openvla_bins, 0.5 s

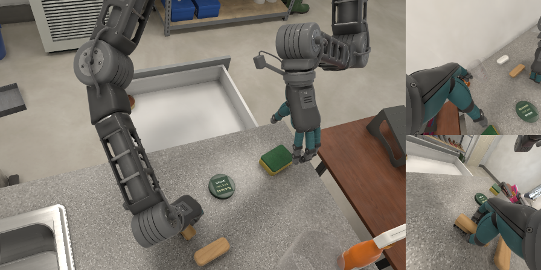R -61 225 871, -12 59 80, 65 -56 51, 27, tips 16 25 124, 21 67 125, 3 66 126, -13 64 121. L 193 9 773, -12 59 80, -35 -78 52, 96, tips 15 12 123, 21 -106 124, 4 -106 125, -13 -107 122. Base. Camera 1017, 12 -59 -80

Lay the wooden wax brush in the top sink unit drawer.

137 86 123 126 132 135 31 128 128 128 128 128 128 128 128 128 128 128 128 128 128 128 128 128 128 255 128 128 128 128 128 128 128 128 128 128 128 128 128 128 128
